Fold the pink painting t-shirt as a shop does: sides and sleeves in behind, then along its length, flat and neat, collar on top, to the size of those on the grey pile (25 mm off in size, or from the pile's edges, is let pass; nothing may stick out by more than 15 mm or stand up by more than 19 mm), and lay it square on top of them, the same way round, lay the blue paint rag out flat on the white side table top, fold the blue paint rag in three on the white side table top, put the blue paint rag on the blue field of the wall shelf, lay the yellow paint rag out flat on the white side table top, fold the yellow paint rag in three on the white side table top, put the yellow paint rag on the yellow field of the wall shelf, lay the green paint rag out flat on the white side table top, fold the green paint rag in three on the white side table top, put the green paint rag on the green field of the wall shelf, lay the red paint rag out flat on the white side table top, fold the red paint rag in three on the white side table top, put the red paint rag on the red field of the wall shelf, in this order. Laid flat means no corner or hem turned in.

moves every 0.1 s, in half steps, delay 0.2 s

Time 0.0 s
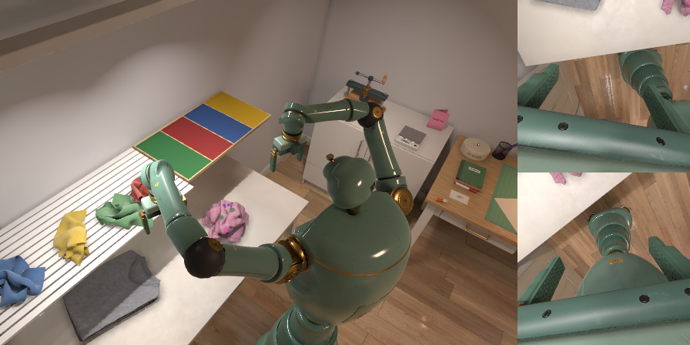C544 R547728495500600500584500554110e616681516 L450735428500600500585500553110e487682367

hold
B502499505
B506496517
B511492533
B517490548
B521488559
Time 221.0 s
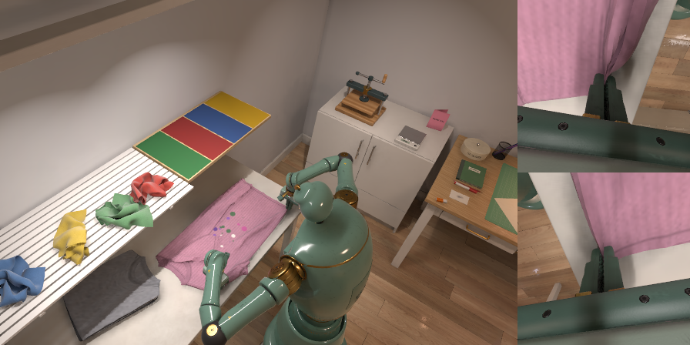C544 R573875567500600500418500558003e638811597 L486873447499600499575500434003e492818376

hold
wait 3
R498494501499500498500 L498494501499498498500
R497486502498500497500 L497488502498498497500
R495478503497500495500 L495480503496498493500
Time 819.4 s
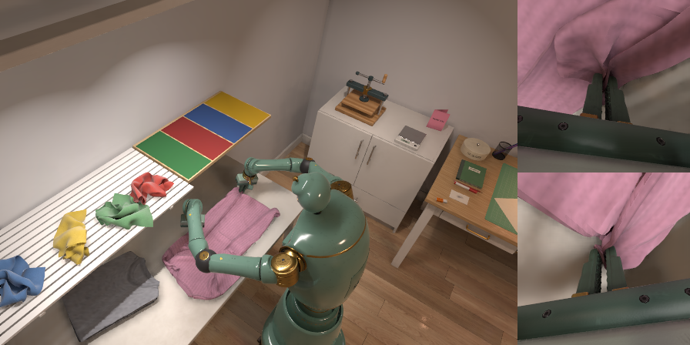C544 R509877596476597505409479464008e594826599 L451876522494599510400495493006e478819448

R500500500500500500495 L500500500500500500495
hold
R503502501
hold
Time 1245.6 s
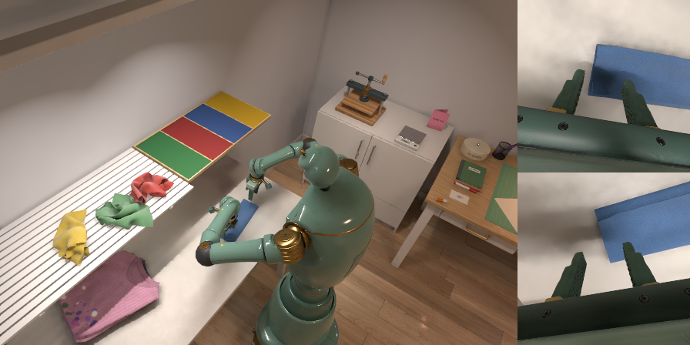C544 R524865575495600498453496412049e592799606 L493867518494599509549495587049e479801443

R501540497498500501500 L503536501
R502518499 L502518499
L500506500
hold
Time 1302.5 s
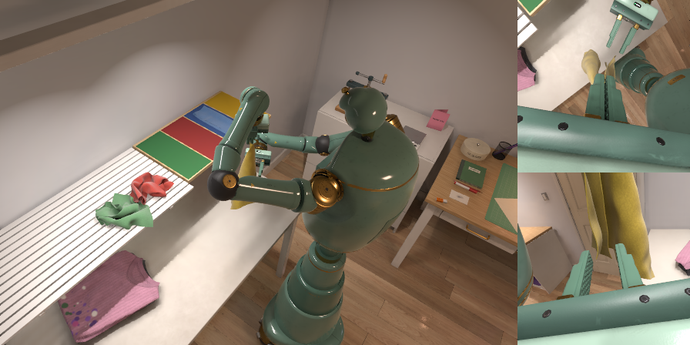C544 R520766516487510401401500513031e600763569 L512711505498597524600500507002e494686428

hold
hold
hold
hold
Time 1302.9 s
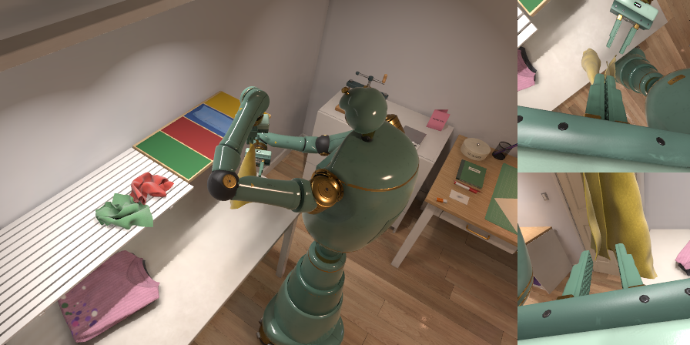C544 R520766516487510401401500513031e600763569 L512711505498597524600500507002e494686428

hold
hold
hold
hold
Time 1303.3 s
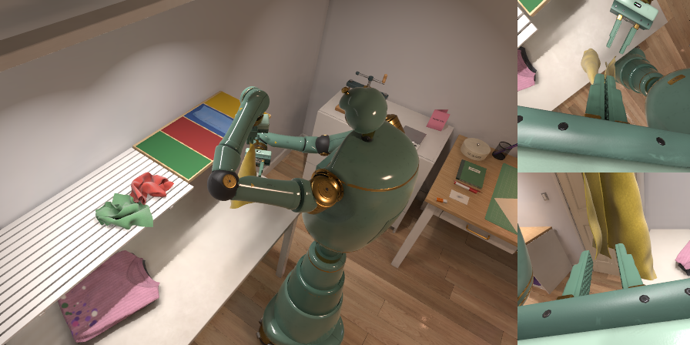C544 R520766516487510401401500513031e600763569 L512711505498597524600500507002e494686428

hold
hold
hold
hold
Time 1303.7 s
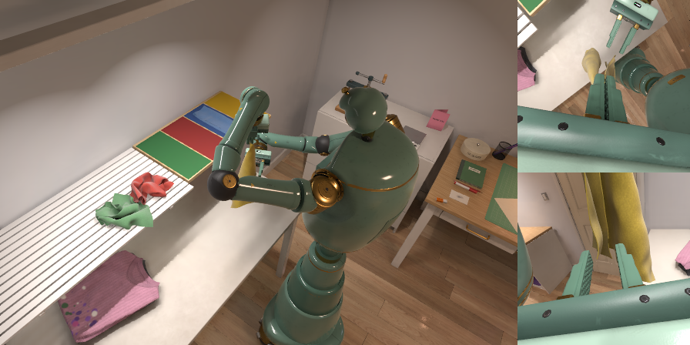C544 R520766516487510401401500513031e600763569 L512711505498597524600500507002e494686428

hold
hold
hold
hold
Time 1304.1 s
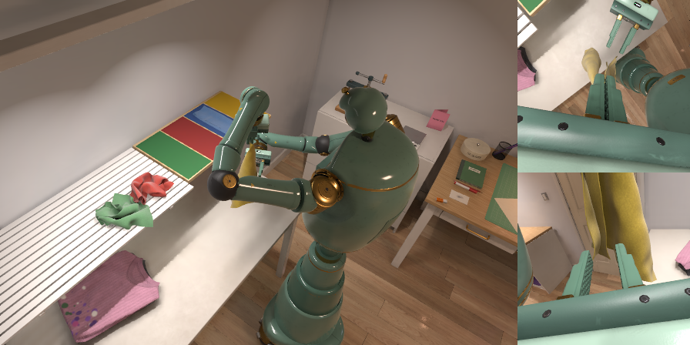C544 R520766516487510401401500513031e600763569 L512711505498597524600500507002e494686428

hold
hold
hold
hold
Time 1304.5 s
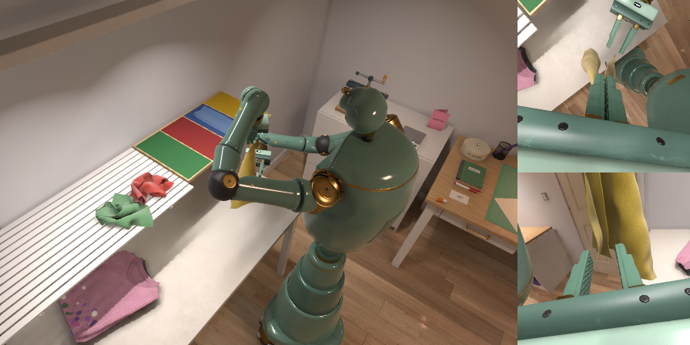C544 R520766516487510401401500513031e600763569 L512711505498597524600500507002e494686428

hold
R515500490500500500503
R525502480
R518504472500500500495
R504504469500500500492
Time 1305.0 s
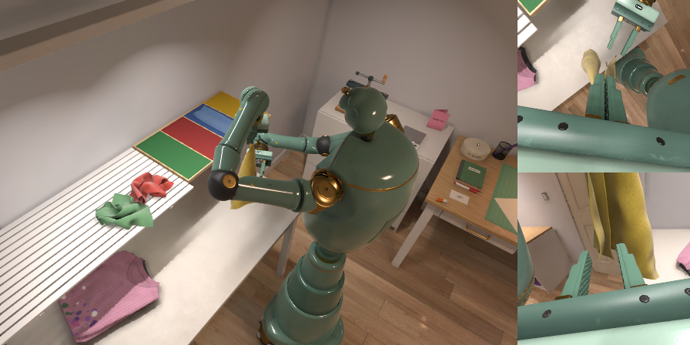C544 R523767514487510401401499513034e602765569 L512711505499597524600500507002e494686428

R498502466
R496502467
R499502479
hold
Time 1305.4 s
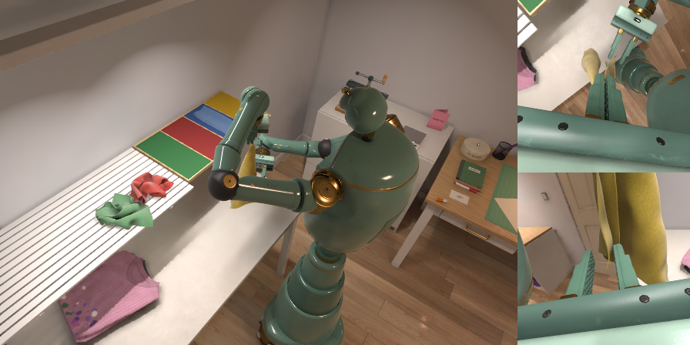C544 R523767508487510401401499513026e603767566 L512711505498597524600500507002e494686428

hold
hold
hold
hold
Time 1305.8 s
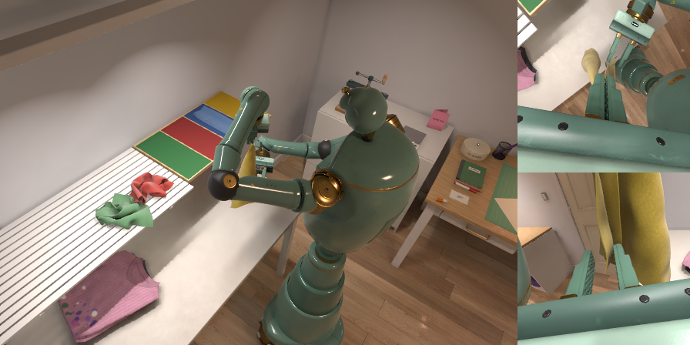C544 R523768507487510401401499513026e602767565 L512711505498597524600500507002e494686428

hold
hold
hold
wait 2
R500498500500500500485
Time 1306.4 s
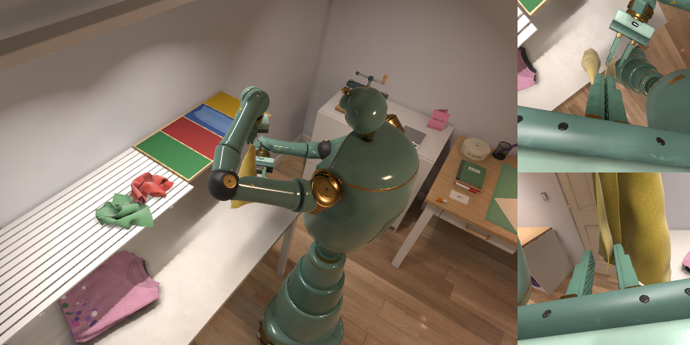C544 R523768507487510401401499513026e602767565 L512711505498597524600500507002e494686428

hold
hold
R502500499500500500494
R502500499500500500494
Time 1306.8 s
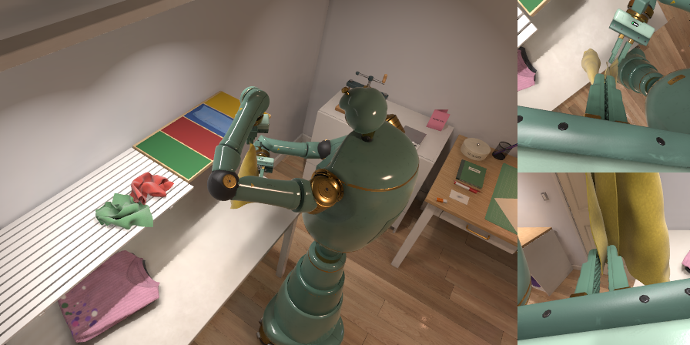C544 R523767507487510401401500513011e602767565 L512711505498597524600500507002e494686428

hold
hold
hold
hold
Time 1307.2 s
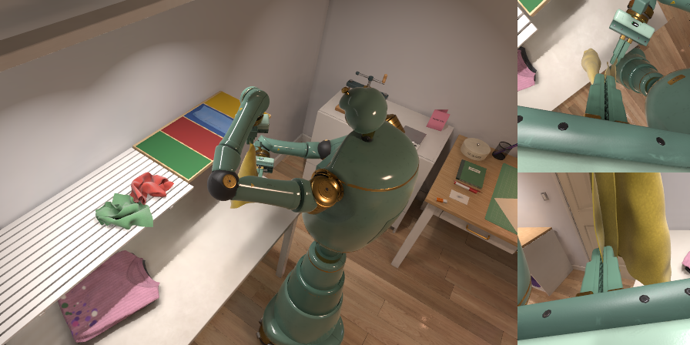C544 R523768507487510401401500513002e602767565 L512711505498597524600500507002e494686428

hold
hold
hold
hold
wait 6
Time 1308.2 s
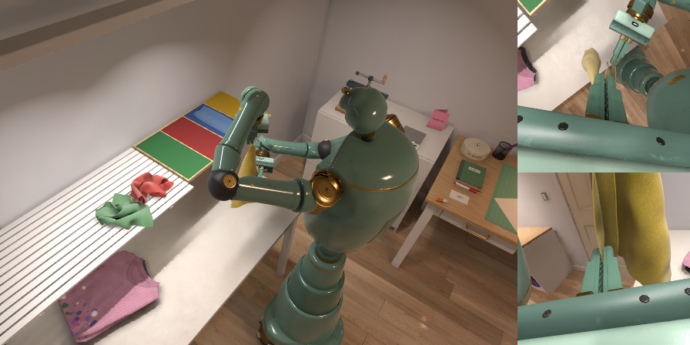C544 R523768507487510401401500513002e602767565 L512711505498597524600500507002e494686428

hold
hold
hold
hold
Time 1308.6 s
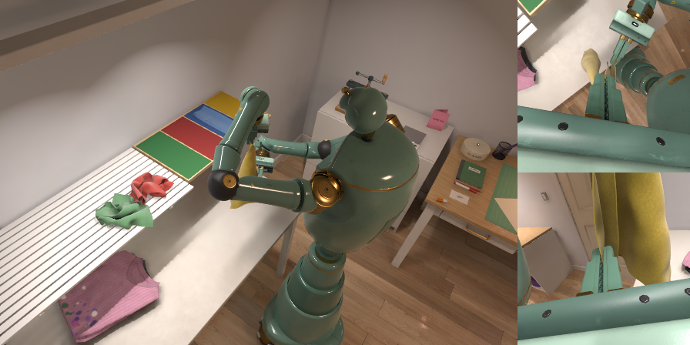C544 R523768507487510401401500513002e602767565 L512711505498597524600500507002e494686428

hold
hold
hold
hold
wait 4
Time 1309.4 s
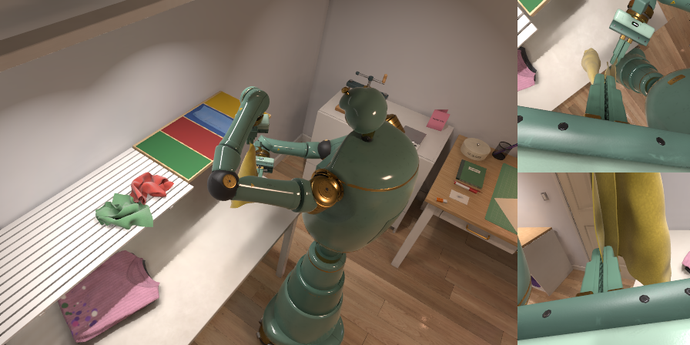C544 R523768507487510401401500513002e602767565 L512711505498597524600500507002e494686428

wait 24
R503502508503502498500 L498506501499494498500
R504506518507504496500 L497512502500486496500
R509512530512506493500 L496520505499478494500
R512516538516508492500 L493528504497472492500
R512518542518510491500 L492530505496470490500
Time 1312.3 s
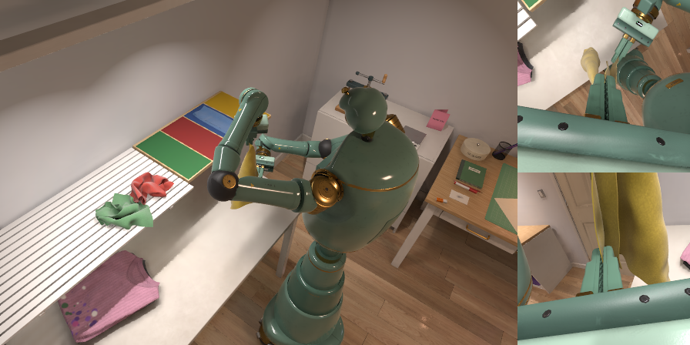C544 R523769509485514402401501515002e603767567 L512713505499597524599498514002e494686428

R514518541519510488500 L490530506498470489500
R513516539519510488500 L490532506499468491500
R511516540518510491500 L489532505499468491500
R511514540518508491500 L492532505498468489500
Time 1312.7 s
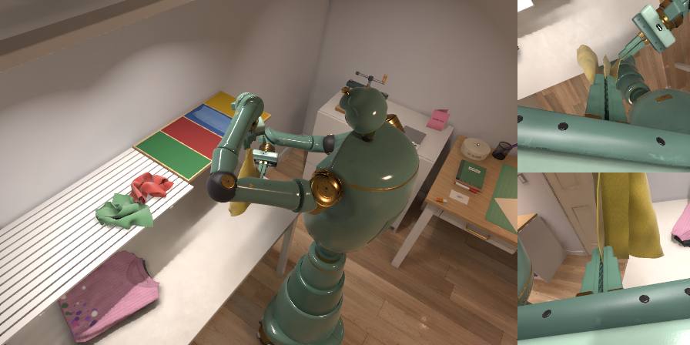C544 R526773519479531407403507524002e610765576 L509721507501598521591491539002e493689428

R512512538520508490500 L492534505498468489500
R512514538519510488500 L492534505498468489500
R512514538517510489500 L493534504498468489500
R511512540518510491500 L493534507496468490500
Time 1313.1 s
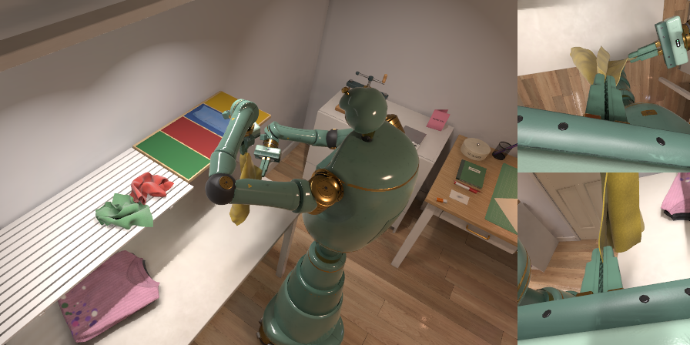C544 R529776528476545414406510532002e613763583 L507728508503598520578485560002e493691428

R510512539520510490500 L491534508497468492500
R510512539519508488500 L492538510499468491500
R509510537517508489500 L493538507498468489500
R508510535520510490500 L493538507498468489500
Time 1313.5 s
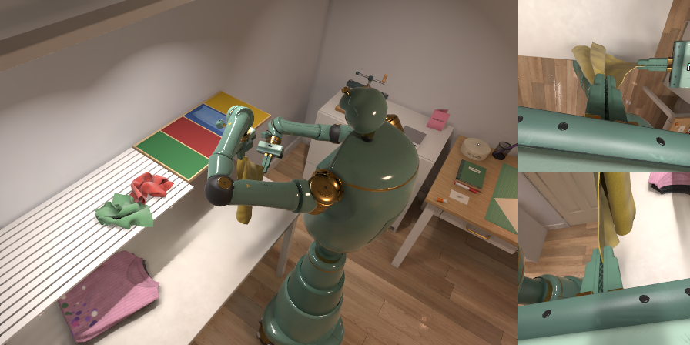C544 R531779537474558423409512541002e616759588 L505737510506598519560481578002e492694429

R508510535520510490500 L494538509498468489500
R509510537520510490500 L495540508498468489500
R508510535517510489500 L496540509497468492500
R505508535517510489500 L495542510497470492500
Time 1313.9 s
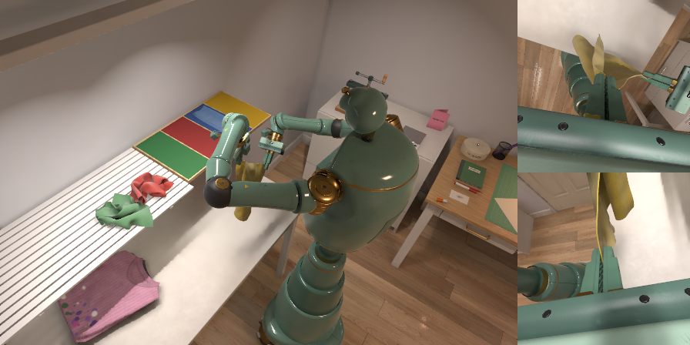C544 R532781544473569433413513548002e618755592 L504744512509598519540479589002e491696430

R506506532520508490500 L493542511498470489500
R506506532520508490500 L495542510498468489500
R506506532519510488500 L497544511499468491500
R506504532519510488500 L498544513499468491500
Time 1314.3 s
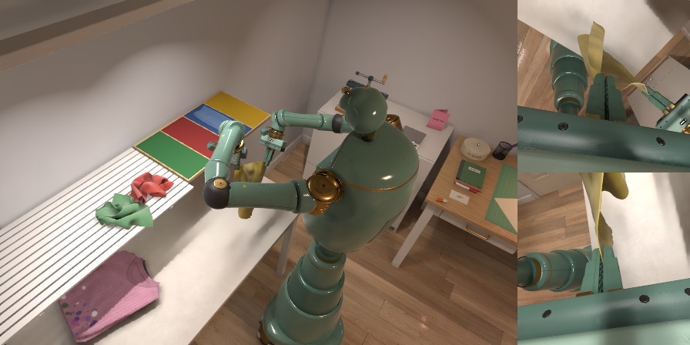C544 R534783552475581447419512557002e618750596 L502755515512597519514479597002e490701432

R506504532518510491500 L498544513499468491500
R505504530518510491500 L498544513497468492500
R503504531520510490500 L498544513496468490500
R502504529519510488500 L498544513498468489500
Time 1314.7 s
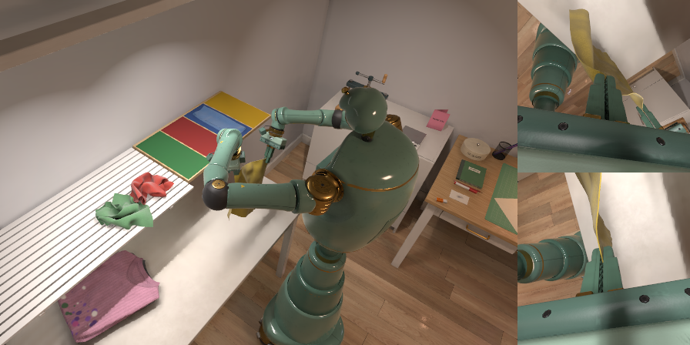C544 R535784559477588459424510564002e617746598 L502764517514597521491480598002e490704434

R502504529517510489500 L500542514499468491500
R501502528518510491500 L501542516499468491500
R501504528520508490500 L503544517498470489500
R501504528519508488500 L503544517498470489500
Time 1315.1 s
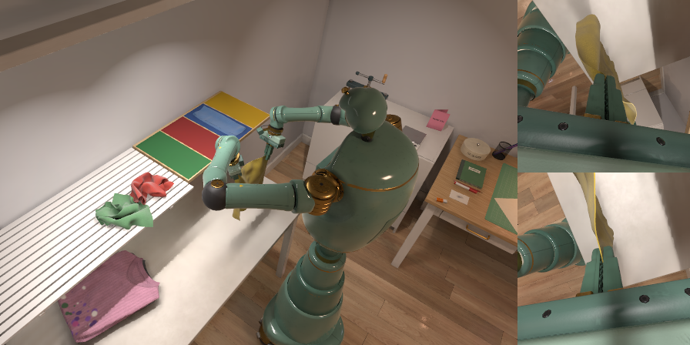C544 R535785566482595473430506571002e615741599 L502774521516596522466484593002e489708437

R500502526517510489500 L502542518499468491500
R501500521515508493500 L501534513499474494500
R501500513511506495500 L501524509500484496500
R501500506 L502512503501492497500
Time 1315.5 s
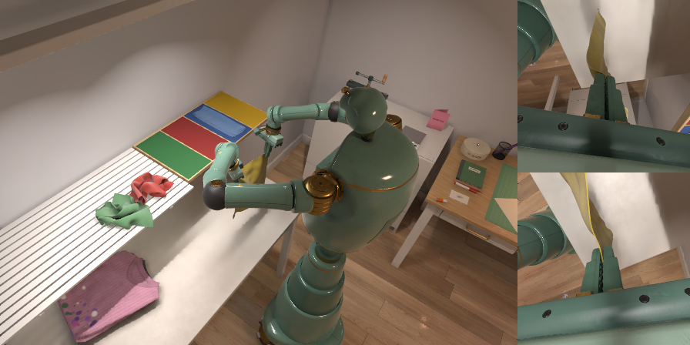C544 R535786571488598487435502576002e611737599 L502783525518595525445489583002e489712441

hold
hold
L500498500
hold
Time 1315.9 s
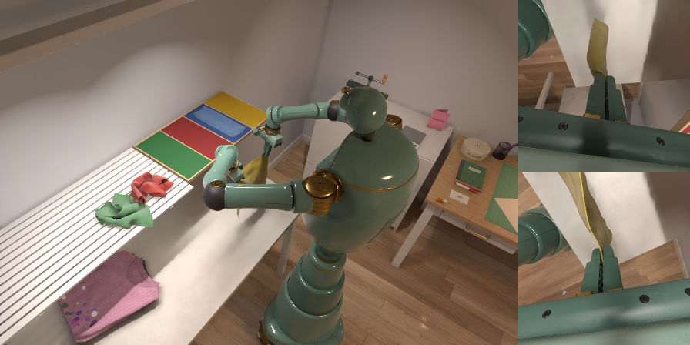C544 R535786573489599491436500577002e610736599 L502786525518595525441490580002e489714442

hold
hold
hold
hold
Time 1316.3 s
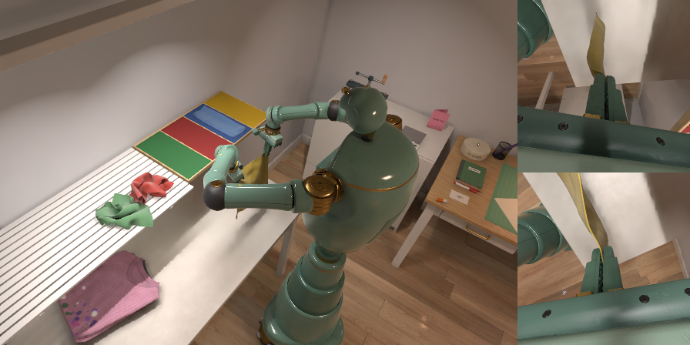C544 R535786573489599491436500577002e610736599 L502786526518595525441490580002e489714442

hold
hold
hold
hold
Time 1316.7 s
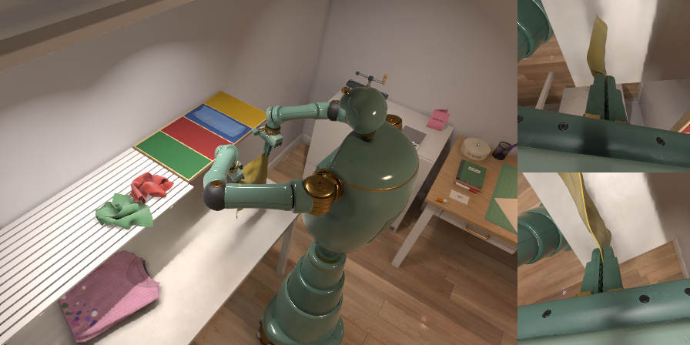C544 R535786573489599491436500577002e610736599 L502786526518595525441490580002e489714442

hold
hold
hold
hold
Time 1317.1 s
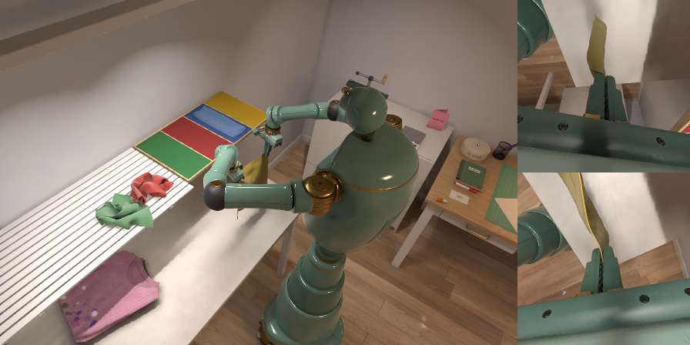C544 R535786573489599491436500577002e610736599 L502786526518595525441490580002e489714442

hold
hold
hold
hold
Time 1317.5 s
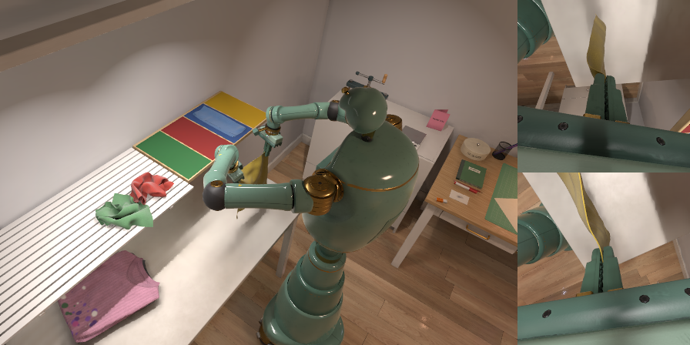C544 R535786573489599491436500577002e610736599 L502786525518595525441490580002e489714442

hold
hold
hold
hold
hold
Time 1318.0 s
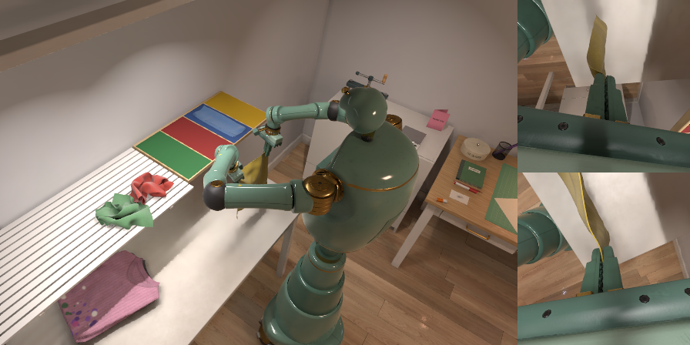C544 R535786573489599491436500577002e610736599 L502786525518595525441490580002e489714442

B496500501
B487502503
B475504506
B463505509
L506496491501498502500 B453506512
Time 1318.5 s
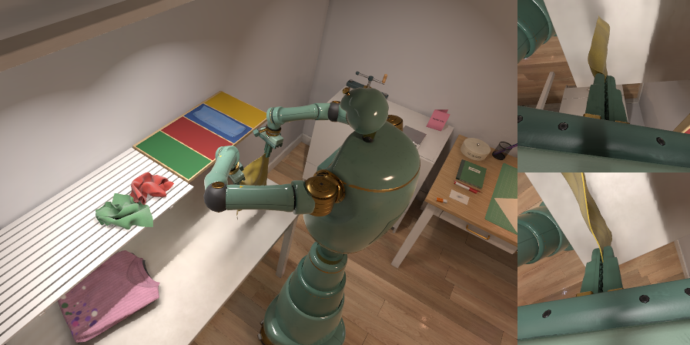C544 R537787570489599490436501576002e611736597 L504786523518595525440490580002e491714440

B444508514
B440508514
L502498499 B439508515
B440508515
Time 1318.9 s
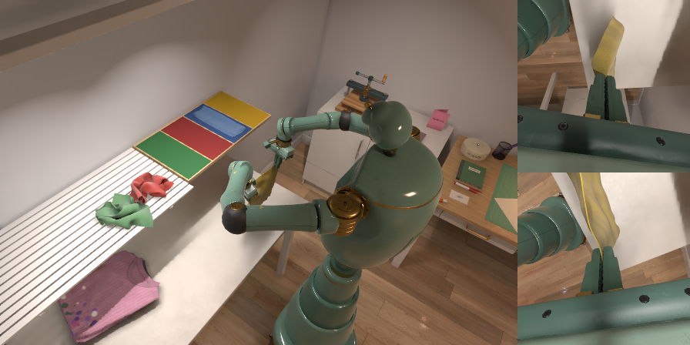C544 R550786547490599490432500574002e624736577 L519786498516595526436490577002e510714414

B443508514
B451507512
B460505510
B472504507
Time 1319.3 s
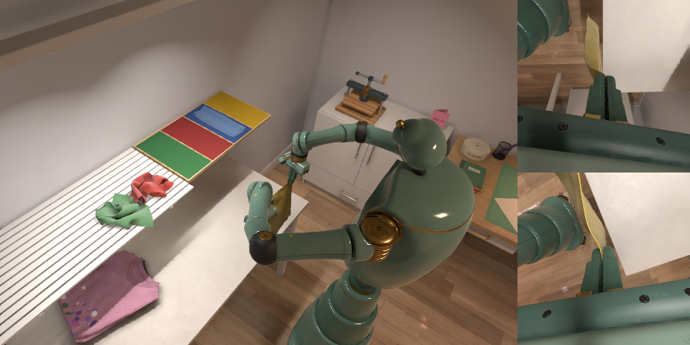C544 R563786528490599490430500571002e633736563 L534785478515595527434489574002e525714396

B484502504
L496502505499500498500
hold
hold
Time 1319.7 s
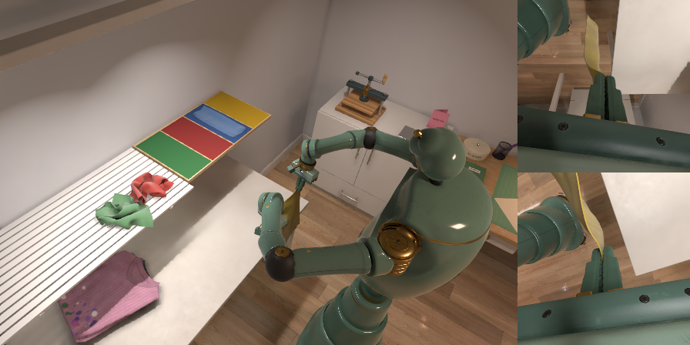C544 R569786519490599490428500570002e640736554 L541785468514595527432489573002e536714385

hold
hold
R502498499
hold
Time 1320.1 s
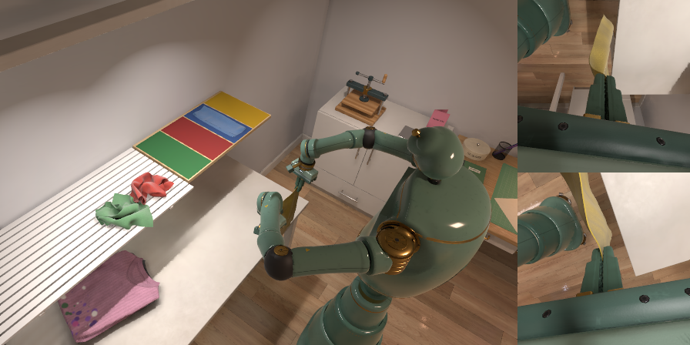C544 R569786519490599490428500570002e640736553 L541786469515595527432490573002e536714385

hold
hold
hold
hold
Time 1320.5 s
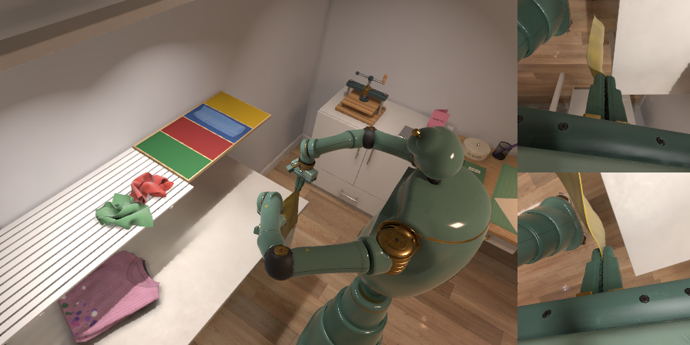C544 R569786520490599489428500570002e640736554 L540786469515595527432490573002e536714385

hold
hold
R500502500 L500502500
R502508499e499504503 L502508499e500512500
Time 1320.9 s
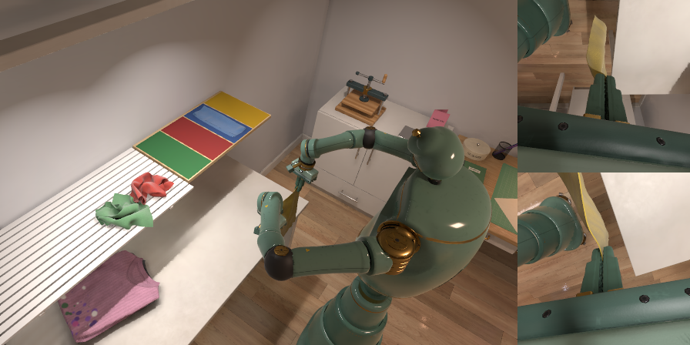C544 R569786520490599490428500570002e640736554 L540786469515595527432490573002e536714385

R502516499e498510504 L502516499e499524498
R500526500e499520506 L502526499e499534498
R500534500e498528504 L500534500e499542498
R502544499e499536503 L500544500e499548498
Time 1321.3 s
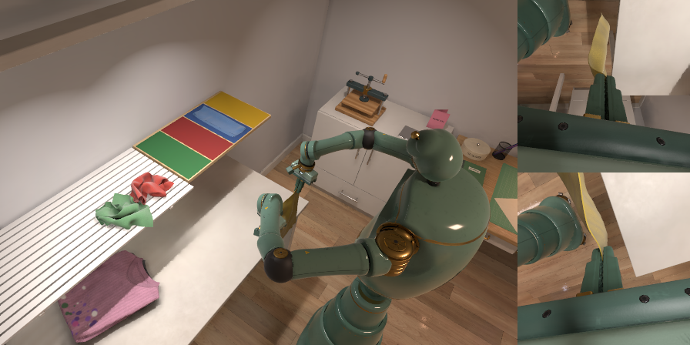C544 R569790519490599490428500570002e640738554 L541789469515595527432490573002e536718384

R500548500e499538503 L500548500e498550501
R500544500e498538504 L502544499e497548499
R500542500e499540506 L500542500e497546499
R502542499e499540506 L500542500e497546499
